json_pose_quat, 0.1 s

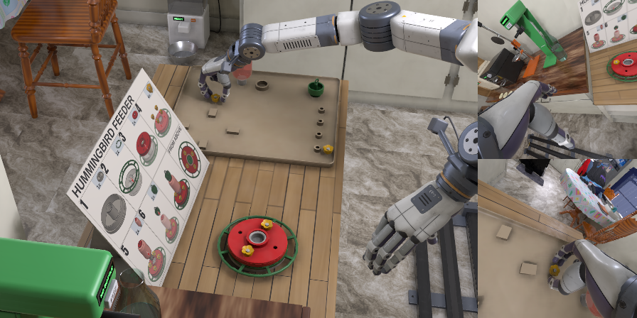R 502 -785 30, 0 -1 -100, 64 -77 1, 31, tips 15 25 124, 23 70 125, 7 71 125, -10 41 66, -22 39 60. L 457 47 272, 0 0 -100, -100 0 0, 96, tips 15 12 123, 21 -106 124, 4 -106 125, -13 -107 122, -28 -104 102. Base. Camera 958 630 1099, -26 -70 -66, -94 35 0
{"right": {"position": [0.502, -0.785, 0.030], "rotation": [0.004, 0.940, 0.342, -0.003], "gripper": 0.031, "thumb": [0.015, 0.025, 0.124], "index": [0.023, 0.070, 0.125], "middle": [0.007, 0.071, 0.125], "ring": [-0.010, 0.041, 0.066], "little": [-0.022, 0.039, 0.060]}, "left": {"position": [0.457, 0.047, 0.272], "rotation": [0.000, 0.707, -0.707, 0.000], "gripper": 0.096, "thumb": [0.015, 0.012, 0.123], "index": [0.021, -0.106, 0.124], "middle": [0.004, -0.106, 0.125], "ring": [-0.013, -0.107, 0.122], "little": [-0.028, -0.104, 0.102]}, "base": [0.000, 0.000, 0.000]}

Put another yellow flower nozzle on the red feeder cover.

{"right": {"gripper": 0.023, "thumb": [0.015, 0.028, 0.124], "index": [0.023, 0.066, 0.125], "middle": [0.007, 0.066, 0.125], "little": [-0.021, 0.039, 0.060]}}
